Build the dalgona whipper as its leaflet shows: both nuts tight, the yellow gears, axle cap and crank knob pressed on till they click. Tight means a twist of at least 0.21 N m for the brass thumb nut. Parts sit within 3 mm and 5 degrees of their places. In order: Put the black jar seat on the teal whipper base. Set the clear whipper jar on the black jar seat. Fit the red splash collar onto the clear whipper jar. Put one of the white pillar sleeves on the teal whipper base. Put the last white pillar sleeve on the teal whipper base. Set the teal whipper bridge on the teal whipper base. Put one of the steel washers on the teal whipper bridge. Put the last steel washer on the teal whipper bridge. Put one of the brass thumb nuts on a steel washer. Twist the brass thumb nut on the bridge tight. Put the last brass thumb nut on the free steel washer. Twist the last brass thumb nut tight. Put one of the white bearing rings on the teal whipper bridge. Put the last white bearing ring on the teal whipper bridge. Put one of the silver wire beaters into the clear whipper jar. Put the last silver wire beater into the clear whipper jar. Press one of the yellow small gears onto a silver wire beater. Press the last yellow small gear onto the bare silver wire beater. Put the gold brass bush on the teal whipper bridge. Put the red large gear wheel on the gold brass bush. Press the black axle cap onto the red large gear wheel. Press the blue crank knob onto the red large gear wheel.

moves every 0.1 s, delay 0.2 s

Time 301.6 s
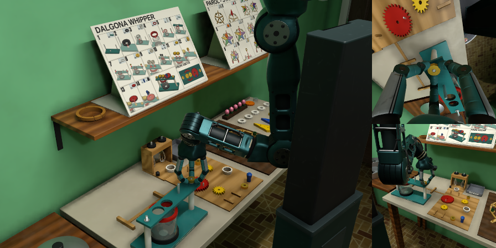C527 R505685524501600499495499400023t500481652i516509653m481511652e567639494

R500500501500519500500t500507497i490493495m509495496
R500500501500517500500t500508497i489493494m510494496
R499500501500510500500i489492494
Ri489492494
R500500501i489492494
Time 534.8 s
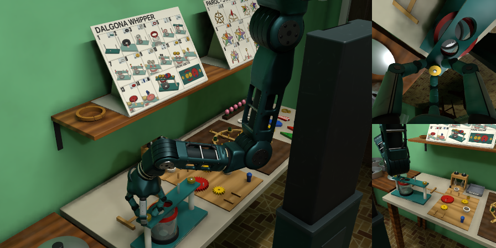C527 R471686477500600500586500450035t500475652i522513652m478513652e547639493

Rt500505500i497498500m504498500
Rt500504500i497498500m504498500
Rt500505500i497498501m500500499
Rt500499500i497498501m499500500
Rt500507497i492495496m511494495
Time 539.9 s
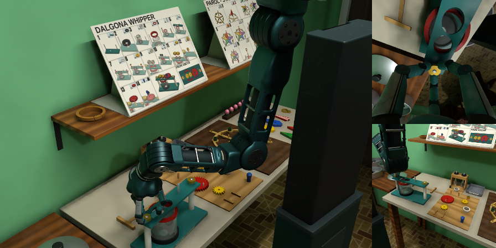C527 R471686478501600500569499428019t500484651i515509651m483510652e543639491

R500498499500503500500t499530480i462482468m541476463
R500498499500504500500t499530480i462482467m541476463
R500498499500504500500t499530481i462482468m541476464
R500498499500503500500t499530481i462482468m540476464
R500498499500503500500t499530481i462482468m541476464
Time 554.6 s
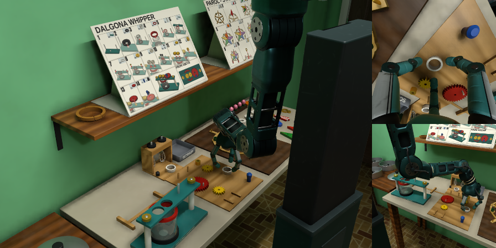C527 R541710583500600499458500409057t500463652i532518652m468518653e553639505

R500505500
R500505500
R500505500
R500506500
R500505500
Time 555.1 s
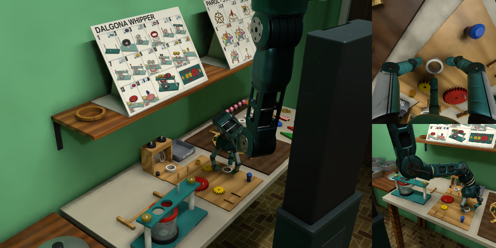C527 R541713583500600499458500409057t500463652i532518652m468518653e553639506

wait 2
Rt500501500m501499500
Rt500504500i496498500m505497500
hold
Rt500504500i496498500m505497500
Rt500504500i496498500m505497500
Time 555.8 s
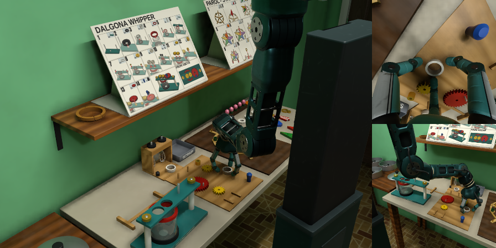C527 R541714583500600499458500409052t500466652i530517652m471517653e552639506

Rt500504500i496498500m505497500
Rt500504500i496498500m505497499
Rt500504500i496498500m505497499
Rt500504500i496498500m505497500
Rt500502499i497498499m504498499
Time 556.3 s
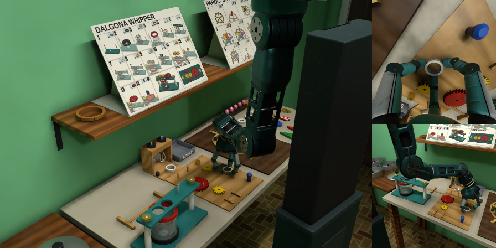C527 R541714583500600499458500409039t500472652i525514652m478513653e552639506

Rt500506497i492495496m508495496
Rt500509496i487493494m513493493
Rm512493494
Rm511494495
hold
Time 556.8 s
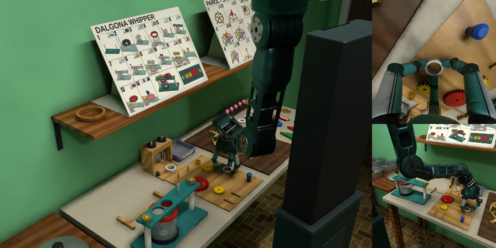C527 R541714583500600499458500409035t500473652i524514652m480512652e552639506

hold
R500495500
R500490500
R500488500
R498487498
R490485490500497500500
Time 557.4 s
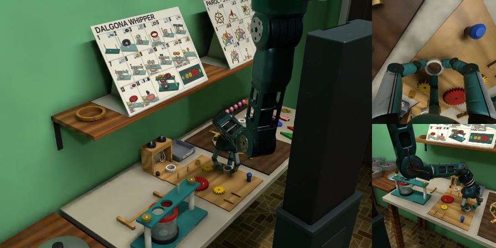C527 R541712583500600500458500409035t500473652i524514652m480512652e553639505

R481484482499495499500
R477482478499495500500
R476481476500495500500
R475481475500495500500
R475481475499495500500
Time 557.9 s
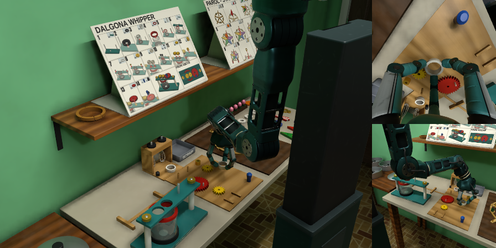C527 R533703575501600499464500407035t500473652i524514652m480512652e555640498

R476481477499495501500
R476482478499494501500
R477485476499493500500
R478486474499491500500
R478486473499490500500
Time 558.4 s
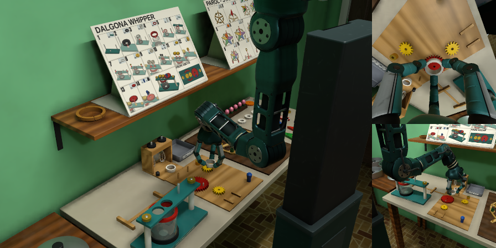C527 R520692562501600500474500404035t500473652i524514652m480512652e558640494

R477487474499490501500
R476487475499490501500i489492495
R477487475500490500500i489492495
R477487475500491500500i489492495
R478487475499491500500i489492495
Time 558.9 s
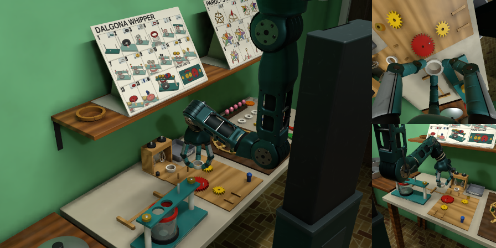C527 R507685547501600500492500400035t500473652i524514652m480512652e560640494

R478486474499490500500i489492495
R478486473499490501500i489492495
R479491472499491501500i489492495
R481497471499491500500i489492495
R482499471499491500500i489492495
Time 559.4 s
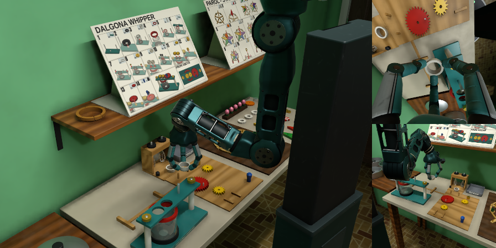C527 R495678533501600500510500400035t500473652i524514652m480512652e557640496

R483499471499492500500i489492495
R483499472499492500500i489492495
R483500472499491500500i489491495
R483500472499491500500i489491495
R485500472500492500500i489491495
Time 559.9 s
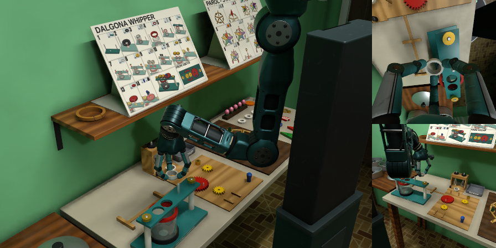C527 R486677517502600500526500403035t500473652i524514652m480512652e552640496

R494503473500493501500i489491495
R504506474499494501500i489491495m510494496
R508508474499494500500i489491495
R507509476499494500500i489491495
R505512484i490491495
